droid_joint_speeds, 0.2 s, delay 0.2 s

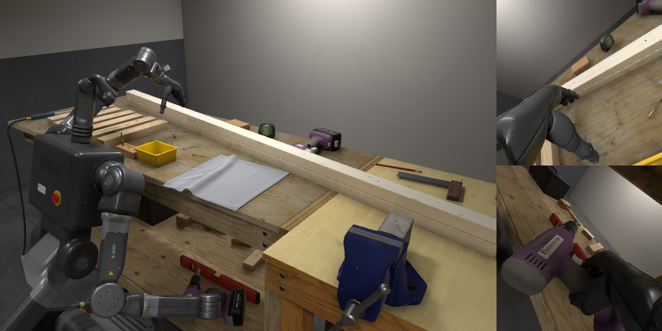R joints -16 15 35 94 86 -65 -92, 277 -385 429, 21 15 -97, 77 58 26, 17, tips 16 28 123, 20 67 125, 4 53 125, -12 56 122, -25 69 109. L joints 135 15 -67 90 81 -110 71, 507 9 1072, 0 0 -100, -100 0 0, 96, tips 15 12 123, 21 -106 124, 4 -106 125, -13 -107 122, -28 -104 102. Torso joints 107. Camera -490 -1189 1483, 71 58 -40, 63 -78 -1

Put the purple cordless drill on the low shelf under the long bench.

[0.60, 0.07, -0.41, -0.64, -0.41, 0.24, 0.05, 0.98, 0.000, 0.000, 0.000, 0.000, 0.000, 0.000, 0.000, 0.000, 0.000, 0.000, 0.000, 0.000, 0.000, 0.000, 0.000, 0.00, 0.00, 0.00, 0.00, 0.00, 0.00, 0.00, 0.00, 0.000, 0.000, 0.000, 0.000, 0.000, 0.000, 0.000, 0.000, 0.000, 0.000, 0.000, 0.000, 0.000, 0.000, 0.000, 0.000]
